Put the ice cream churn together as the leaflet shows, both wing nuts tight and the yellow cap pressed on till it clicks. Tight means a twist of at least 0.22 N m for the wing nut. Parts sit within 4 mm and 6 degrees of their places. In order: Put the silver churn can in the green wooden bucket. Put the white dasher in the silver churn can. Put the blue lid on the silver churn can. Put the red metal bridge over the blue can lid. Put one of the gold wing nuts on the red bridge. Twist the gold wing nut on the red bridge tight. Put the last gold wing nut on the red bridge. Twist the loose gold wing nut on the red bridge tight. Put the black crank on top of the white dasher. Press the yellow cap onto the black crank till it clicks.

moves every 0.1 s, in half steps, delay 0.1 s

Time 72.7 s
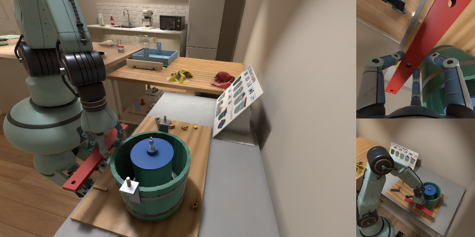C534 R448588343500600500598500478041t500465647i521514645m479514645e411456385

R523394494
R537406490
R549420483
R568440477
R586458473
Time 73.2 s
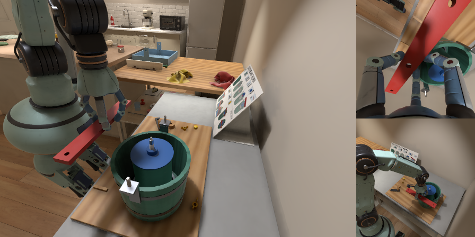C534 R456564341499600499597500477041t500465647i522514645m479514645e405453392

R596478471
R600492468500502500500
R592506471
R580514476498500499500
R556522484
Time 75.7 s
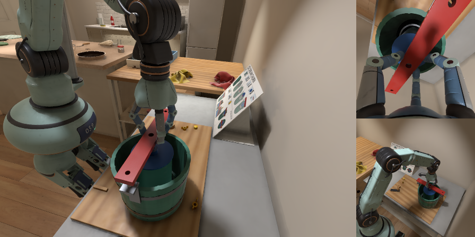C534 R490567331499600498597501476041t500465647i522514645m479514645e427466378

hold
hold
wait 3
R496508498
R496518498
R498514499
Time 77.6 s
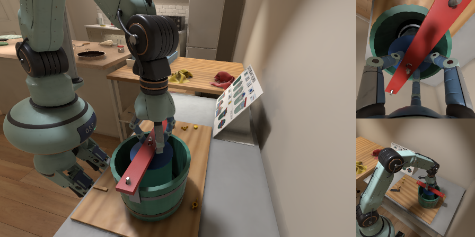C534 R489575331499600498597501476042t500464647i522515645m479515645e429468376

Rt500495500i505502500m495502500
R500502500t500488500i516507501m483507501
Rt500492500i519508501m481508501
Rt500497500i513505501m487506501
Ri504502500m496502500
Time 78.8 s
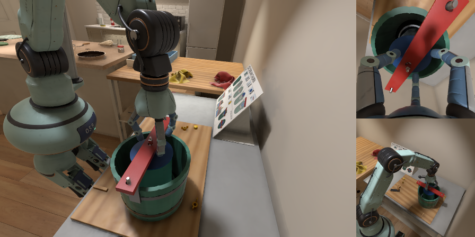C534 R489570333499600498598501481072t500456647i538522646m462522646e428466378

R516450556501440503500t500504500i497498500m503498500
R523464573501428503500t500503500i496498500m504498500
R528476585502420501500t500502501i498499501m502499501
R528488593504418502500t500504500i496498500m504498500
R526502597504418502500t500503500i498499500m502499500
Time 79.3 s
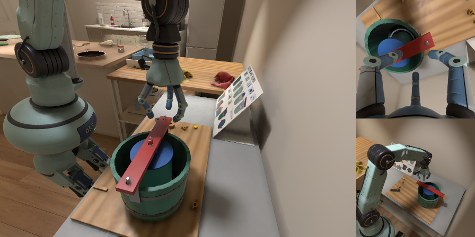C534 R495561353499600498589502546061t500461647i533519646m467519646e425462388

R527514595502416501500t500504499i495497499m505497499
R527522591502418501500t500502500i498499500m502499500
R527528591504416500500t500504499i496498499m504498499
R526534588504418500500t500502501i499499501m501499501
R527540586503418499500t500503500i496498500m504498500
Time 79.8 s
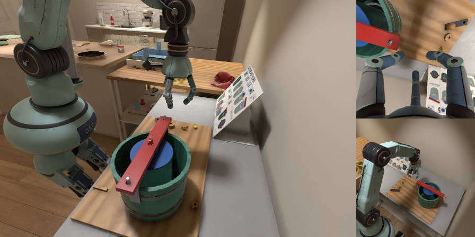C534 R502567378499600499530501595051t500466646i529517646m471517646e428463395

R527546582502418501500i498499501m502499501
R526552576502416501500t500504499i496498499m504498499
R525558569503418499500t500503500i498499500m502499500
R525564565503418499500t500503499i496498499m504498499
R524570562503418499500t500502501i498499501m502499501
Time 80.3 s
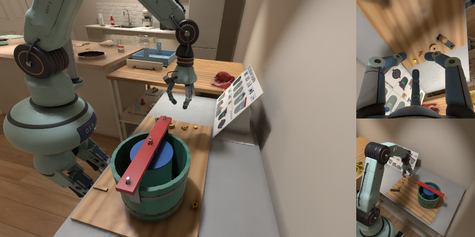C534 R509580396499600499462500592044t500470646i526515646m474515646e436468400

R521576556501418498500t500502500i497498500m503498500
R514578548501418498500t500503501i499499501m501499501
R509584539503418499500t500503499i496498499m504498499
R506584528503426499500t500500501i501500500m499500500
R503570515501446498500t500503499i495497499m504497499
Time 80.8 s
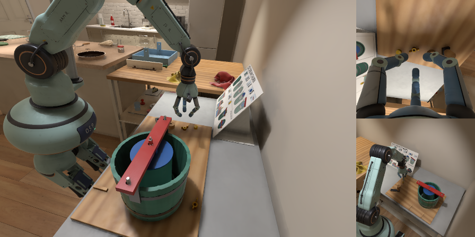C534 R513602409499600500408499540035t500474646i522513646m478513646e448479406

R503552508501470498500t500500501i501500501m499500501
R501528503501488498500t500501500
hold
Ri501501500
hold
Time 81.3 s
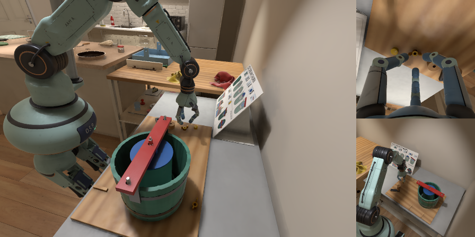C534 R513611411500600500402500520035t500474647i522513647m478513647e454485407

R500504500
R501524503
R500544504
R502550505
R501544503
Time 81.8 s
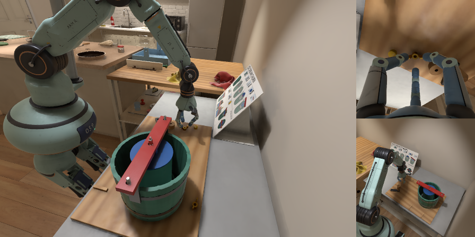C534 R513617412500600500402500520036t500474647i523513647m478513647e456488407

R500526500
hold
hold
Rt500505500i496498500m505497500
hold
Rt500505500i496498500m505497500
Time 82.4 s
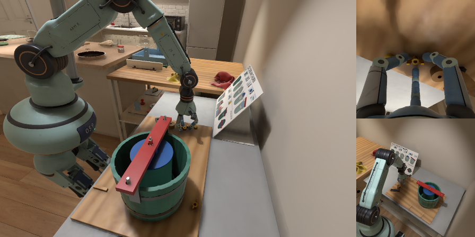C534 R514622412500600500402500520034t500475647i522513647m478512647e459492408

Rt500505500i496497500m505497500
Ri496497500
Rt500503499i497498499m504498498
Rt500506497i492496496m508495496
Rt500508497i490495496m510494495
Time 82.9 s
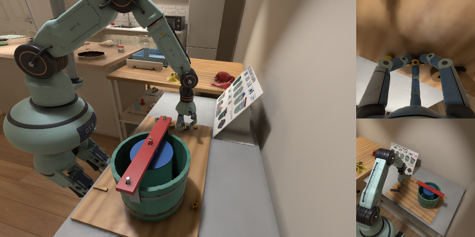C534 R514622412500600500402500520018t500483646i516509646m486508646e459492408

Rt500507497i491495496
Rt500506498i493497497m510494495
Rm511494494
hold
Ri493498497
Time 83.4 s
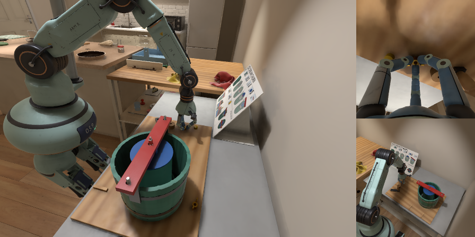C534 R514622412500600500402500520012t500486645i513506645m487507646e459492408

Rt500506497m510493494
R500498500
R500484500
R500470500
R500466500
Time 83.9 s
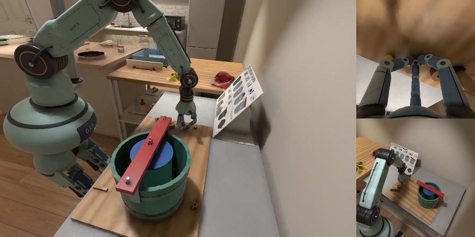C534 R514620412500600500402500520012t500486645i513506645m487507646e457490407

R498472499
R500482500i493499497
hold
hold
hold
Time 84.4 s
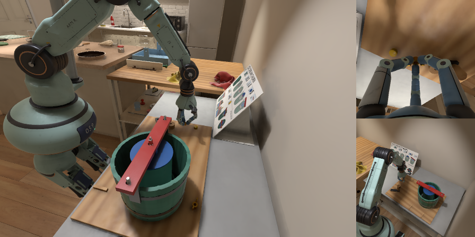C534 R514615412500600500402500520012t500486645i512507645m487507646e455487407

hold
R497470492500504500500
R494440481502508501500
R489420465503514499500
R484414449504520500500
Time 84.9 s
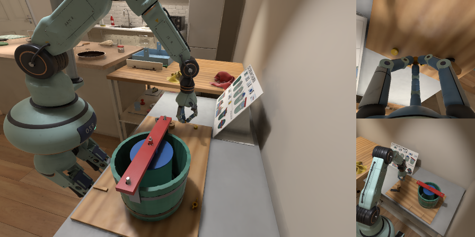C534 R513608410500600501403500523012t500486645i512507645m487507646e452483406

R479414437506524501500
R475420431506524501500
R471422426504524500500i494496497m508496496
R469426425504524500500
R471432422505524503500
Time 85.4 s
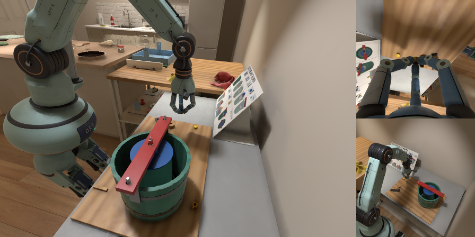C534 R506584391502600506411499545008t500488644i510506644m489506645e435467396

R472436420505524503500
R469438416505524503500
R467442415505524503500
R469448416505524503500i495498498
R472460424504520502500
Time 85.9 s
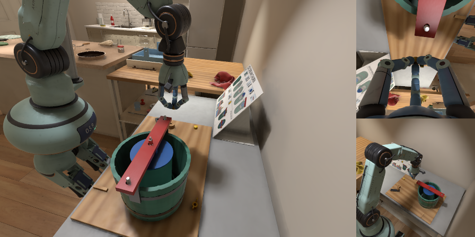C534 R498567369502599511423495564008t500488644i510506644m489505645e425462389

R477480441502512501500
R484500458501508503500i494498497m508495495
R490508479
hold
hold
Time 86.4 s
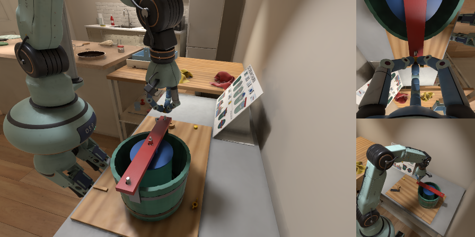C534 R493564357502599513430492571008t500488644i510506644m489505645e424462386

hold
hold
Rt500503499i496499498m507496496
Rt500501500i499500500m502499499
Rt500499500i501501500m499501500
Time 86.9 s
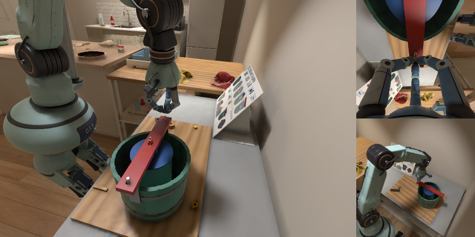C534 R493564357502599513430492571008t500488644i510506644m489505645e424462386

Rt500497500i503501500m497502500
Rt500495500i504502500m495503500
Rt500490501i509505501m490506501
Rt500490502i509505502
Ri507504502
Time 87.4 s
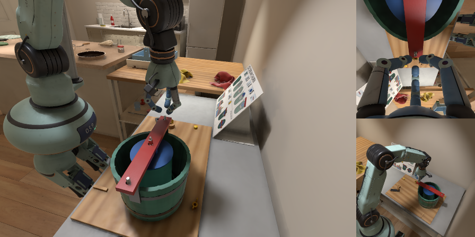C534 R493564357502599513430492571023t500480645i516509645m483509645e424462386

Rt500496501m497502501
Ri502501501
R500496500
R499478497t500499500i501501500m499501500
R497460494
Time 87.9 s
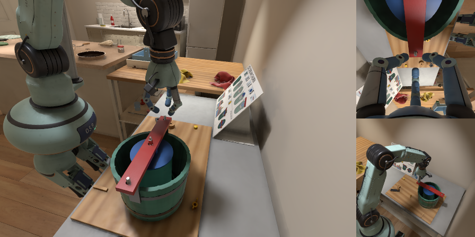C534 R493562357502599513430492571034t500475647i522513647m478512647e423461386

R497456492
R497460494
R497476496
hold
hold
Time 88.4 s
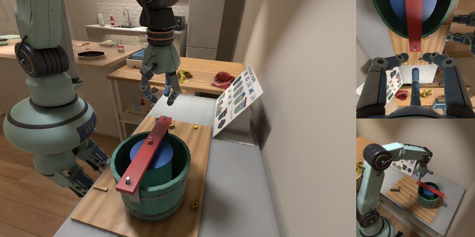C534 R492554356502599513430493571036t500474647i522513646m477513646e420460387

hold
hold
R496488473500504500500
R493478444499510502500
R490478418496520503500
R489484404495530504500i501500500
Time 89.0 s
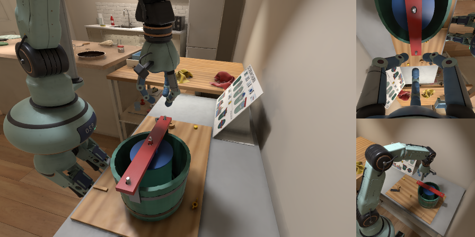C534 R491551348502599512434492574036t500474647i522513646m477513646e421460385

R486492396495536504500
R484500392494538503500
R484502397493538505500
R485502400493538505500t500499500
R486504401492538503500
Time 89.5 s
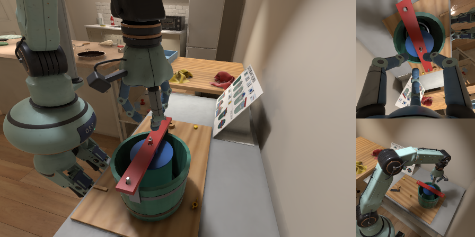C534 R487549317501600506466494594036t500474647i523513646m477513646e425467371

R488506401492538503500
R487508403492538503500
R488512406493536501500
R488516424496526500500
R491518448497514501500
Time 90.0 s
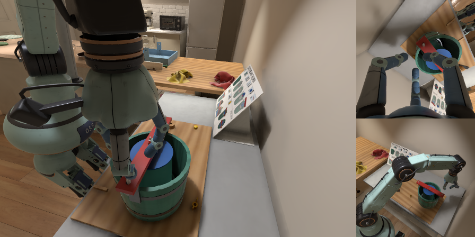C534 R484552293501600501496499600037t500473647i523513646m477513646e428475360

R497512476
R499506493
R500500500
hold
R506500501
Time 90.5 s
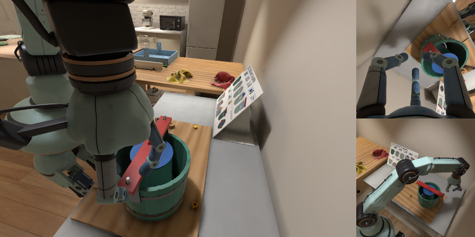C534 R483554289500600500500500600037t500473647i523513646m477513646e429479355

R526500507
R553500512
R572500513
R581500513
R568502513
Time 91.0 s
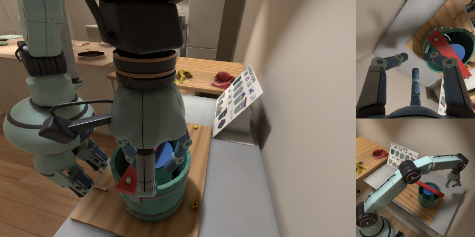C534 R497553291500600500500500600037t500473647i523513646m477513646e437488353

R547502509
R522500505
R506500501
hold
hold
R474500493
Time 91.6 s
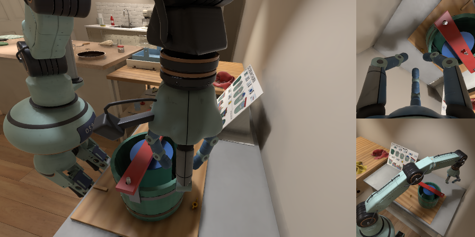C534 R504554293500600500500500600037t500473647i523513646m477513646e441493352

R447500488
R429498486
R424500485
R435500487
R453498491
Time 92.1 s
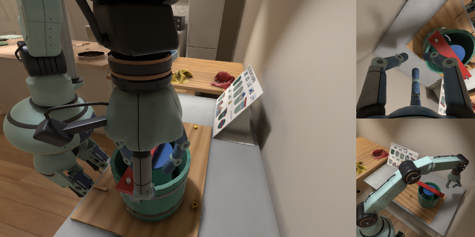C534 R488554289501600500500500600037t500473647i523513646m477513646e431481354

R477498497499500502500
R491500500
R500500500
hold
R504498502
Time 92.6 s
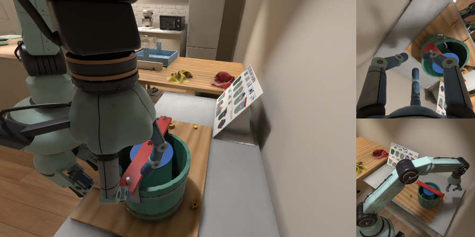C534 R484554288500600500500500600037t500473647i523513646m477513646e429479355

R518488518500496500500
R535478536500490500500
R554480553500476500500
R566488564500462500500
R573496567500454500500
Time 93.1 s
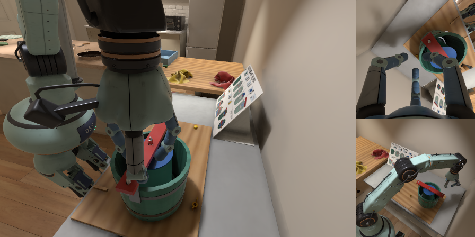C534 R493550297500600500487500599037t500473647i523513646m477513646e433479360

R579498570500452500500
R581502569500452500500
R584504568501454498500
R581510569503454499500
R571514566502456501500
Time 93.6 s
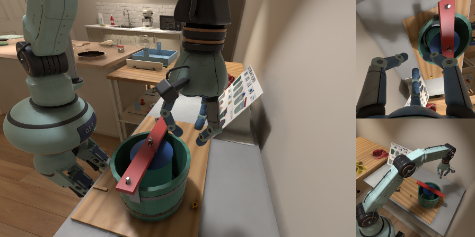C534 R512550314500600499449501586037t500473647i523513646m477513646e441484365

R556518552500468500500
R540518536501482498500
R520512517
hold
R502500501
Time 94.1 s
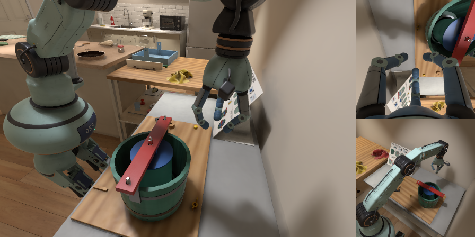C534 R525554326500600500430500571037t500473647i523513646m477513646e449491368

hold
R500500500
hold
R500496496500506500500
R499490488500516500500
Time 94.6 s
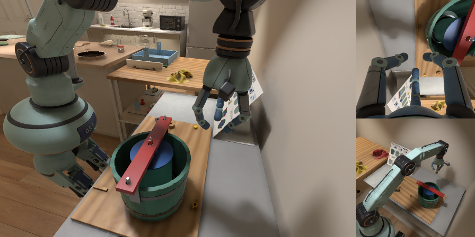C534 R525554326500600500431500572037t500473647i523513646m477513646e449491368

R499496484499540502500
R498514483501568503500
R497526485501588503500
R498530486498596504500
R500532487498600504500
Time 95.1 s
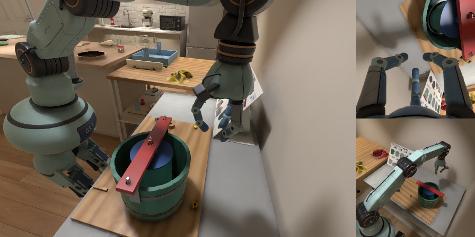C534 R525557322498600501488499599037t500473647i523513646m477513646e451495365

R500532487498600504500
R498532487498602504500
R498532490498600504500
R498530490497600505500
R498530490497600505500
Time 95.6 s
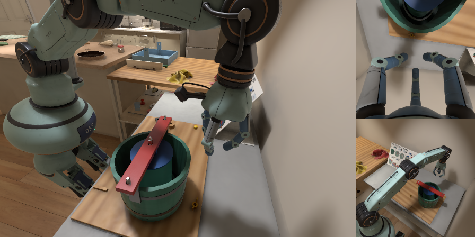C534 R525565319496600502567502575037t500473647i523513646m477513646e453500363

R499530488495600504500
R499532488495600506500
R499530488495600506500
R497530489495600506500
R496530491493600505500
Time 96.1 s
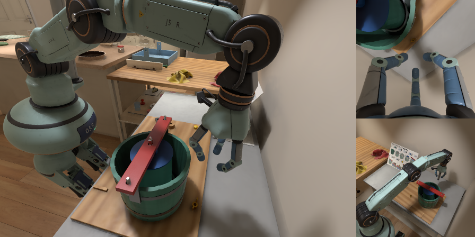C534 R524574316492600503598509481037t500473647i523513646m477513646e455508360

R495530493493600505500
R496530495493600505500
R496532495492600507500
R497532496492600507500t500501500i499500500
R497532496490600506500
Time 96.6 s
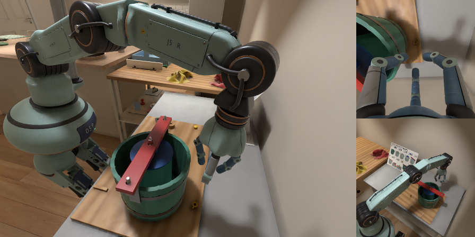C534 R523582315490599504550509414037t500473647i523513646m477513646e456512358

R497542496491580504500
R495562497496546503500
R492582498499516502500
R491598500
R489592503
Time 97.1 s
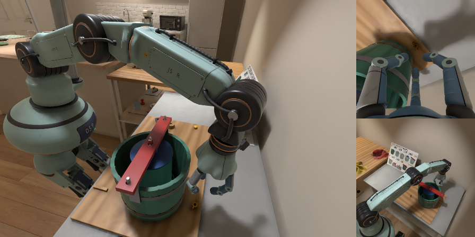C534 R521601314488599505503506400036t500474646i522513646m477513646e458519357

R489572503
R492542503
R497518501
hold
hold
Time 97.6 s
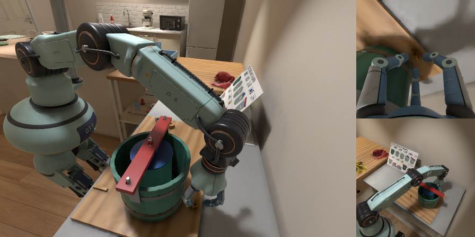C534 R520612314488599505503505400036t500474646i522513646m477513646e458522356

hold
R496522503
R494546503
R494552503
R495544502
R496526500
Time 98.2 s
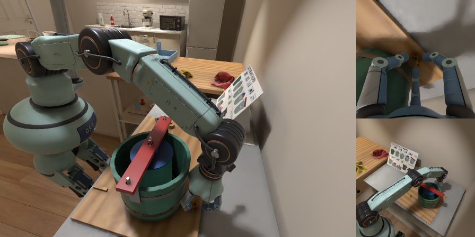C534 R519619315488599505503505400036t500474646i522513646m477513646e459524356

R498508499
hold
Rt500505500i496498500m504498500
hold
Rt500505500i500501500m504498500
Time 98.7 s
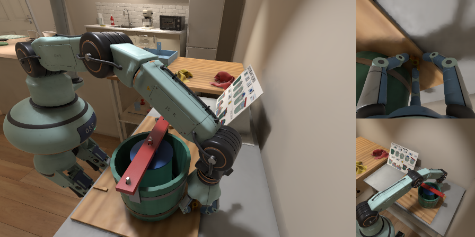C534 R518622315489599505503505400033t500476647i522513647m479512646e459526356

Rt500503500i500501500m504498500
Rt500502499i495497498m503498499
Rt500505498i490494497m506496497
Rt500506497i487493495m508495495
Rm507496496
hold
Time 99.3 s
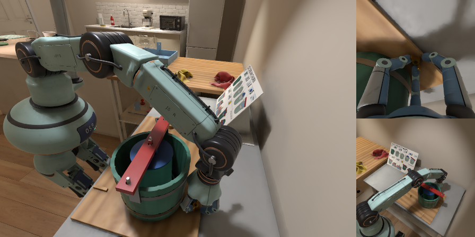C534 R518622315489599505503505400021t500484645i521512647m486508644e459526356

R496502503
hold
R496502503
hold
hold
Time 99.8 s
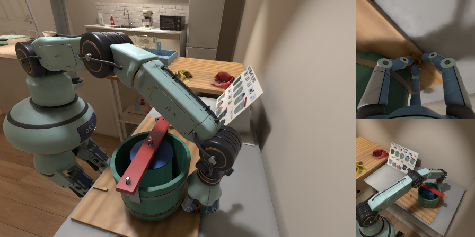C534 R519623315489599505503505400016t500486643i520512647m490506642e459526356

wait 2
R496500503
R497486501
R500470500
R503462499t500502500i490494496m501499500
R504468500i496498499
R504482500t500503499i497498499m502499500
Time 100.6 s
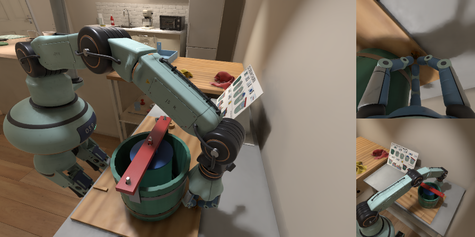C534 R519616315489599505503505400006t500487643i509505642m491505642e458523356

Rt500498503i504502505m496503505
Rt500498504i504502505m496503505
Rt500499503i502501504m498501504
Rt500503501i497499501m502499501
Rt500505500i496498500m504498500
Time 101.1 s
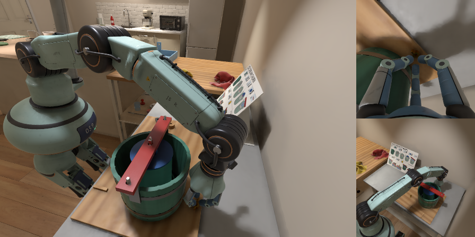C534 R519615315489599505503505400011t500487647i512507647m488507647e458523356

Rt500505500i495497500m505497500
Rt500505500i495497500m504497500
Rt500492500i506503500m494503500
Rt500491500
hold
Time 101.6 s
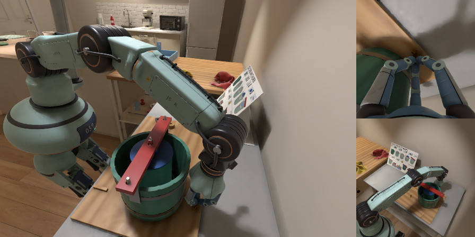C534 R519615315489599505503505400011t500486647i511506647m488507647e458523356

Rm497502500
hold
hold
Rt500494500i506504500m494503500
Rt500491500i508505500m492505500
hold
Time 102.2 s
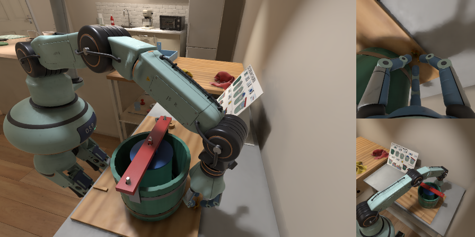C534 R519615315489599505503505400027t500478647i518511647m482510646e458523356

hold
hold
hold
R500504500
R502518501500496500500
R504530502500494500500
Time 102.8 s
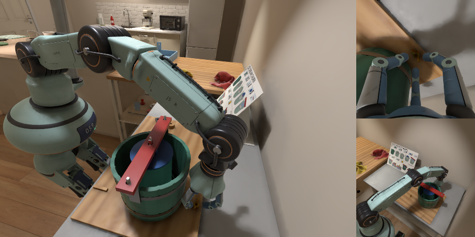C534 R519615315489599505503505400036t500474647i522513647m477513647e458523356

R501532503
R499524502500498500500
R497514501
hold
hold
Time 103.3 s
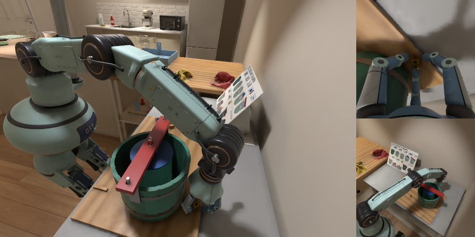C534 R519622315488599505507505400036t500474647i522513647m477513647e459527356

R500500500t500506500i495497500m504497500
hold
Rt500506500i495497500m504497500
Rt500505500i495497500m505498500
Rt500501499i498499499m501500499
